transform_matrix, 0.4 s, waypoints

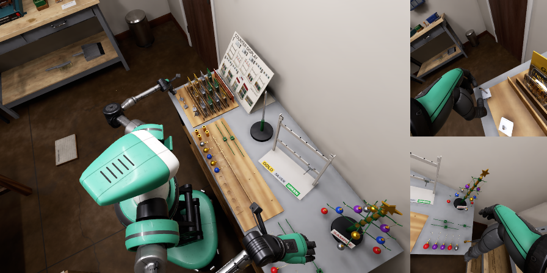R 506 -309 434, 0 0 -100, 100 0 0, 96, tips 15 -12 123, 21 106 124, 4 106 125, -13 107 122, -28 104 102. L 108 754 41, 19 6 -98, 33 -94 1, 17, tips 16 -24 106, 17 -70 107, 6 -43 74, -10 -40 66, -21 -39 60. Base. Camera 354 -392 1301, -5 51 -86, 98 -12 -13
right matrix: -0.001 1.000 0.002 0.506 1.000 0.001 0.000 -0.309 0.000 0.002 -1.000 0.434; gripper: 0.096; thumb: 0.015 -0.012 0.123; index: 0.021 0.106 0.124; middle: 0.004 0.106 0.125; ring: -0.013 0.107 0.122; little: -0.028 0.104 0.102
left matrix: 0.924 0.333 0.189 0.108 0.327 -0.943 0.061 0.754 0.199 0.005 -0.980 0.041; gripper: 0.017; thumb: 0.016 -0.024 0.106; index: 0.017 -0.070 0.107; middle: 0.006 -0.043 0.074; ring: -0.010 -0.040 0.066; little: -0.021 -0.039 0.060
base: 0.000 0.000 0.000

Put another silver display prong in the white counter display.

right matrix: 0.000 1.000 0.001 0.506 1.000 0.000 0.000 -0.309 0.000 0.001 -1.000 0.433
left matrix: 0.951 0.254 0.176 0.110 0.251 -0.967 0.040 0.759 0.180 0.006 -0.984 0.010; ring: -0.010 -0.040 0.065
